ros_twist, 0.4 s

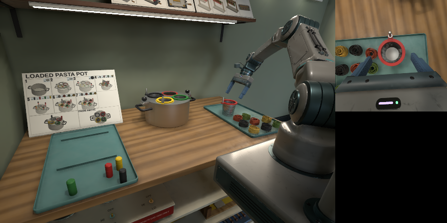R 592 -282 1015, 3 47 -88, 100 -6 0, 102. Base. Camera -141 531 1308, 83 -42 -38, -44 -90 2

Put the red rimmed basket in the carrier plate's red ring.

twist: {linear: {x: 0.004, y: 0.035, z: -0.069}, angular: {x: 0.00, y: 0.00, z: -0.03}}
gripper: {position: 0.102}
cmd_vel: {linear: {x: 0.000, y: 0.000}, angular: {z: 0.000}}
